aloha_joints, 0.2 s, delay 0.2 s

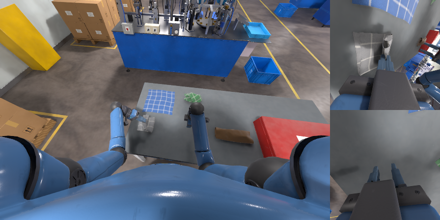R joints -8 1 116 -1 -112 -75, 437 -172 892, 8 -1 -100, 99 -13 8, 36. L joints 14 12 82 45 -109 -12, 478 161 857, -10 -72 -69, -9 -69 72, 3. Torso joints 705. Base. Head 0 58. Camera 99 0 1616, 53 0 -85, 0 -100 0
[0.246, 0.215, 1.439, 0.789, -1.902, -0.206, 0.03, -0.133, 0.010, 2.020, -0.021, -1.951, -1.314, 0.39, 0.705, 0.000, 0.000, 0.000, -0.001, 1.013]

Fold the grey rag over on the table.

[0.314, 0.268, 1.248, 0.859, -1.892, -0.323, 0.01, -0.133, 0.010, 2.020, -0.021, -1.951, -1.314, 0.39, 0.705, 0.000, 0.000, 0.000, 0.000, 1.013]
